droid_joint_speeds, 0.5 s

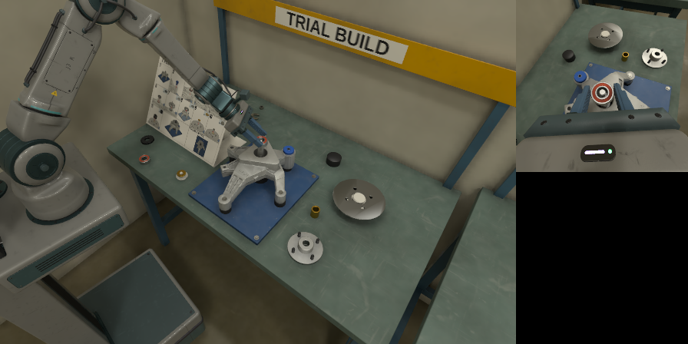R joints -12 41 -19 110 -88 25 -42, 628 -165 206, 40 -60 -69, -83 -55 -1, 43. Torso joints 606. Base. Camera 95 -734 882, 46 50 -73, 74 -67 1

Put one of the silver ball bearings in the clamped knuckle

[-0.01, 0.18, -0.02, -0.02, -0.27, -0.02, 0.36, 0.70, 0.000, 0.000, 0.000, 0.000]
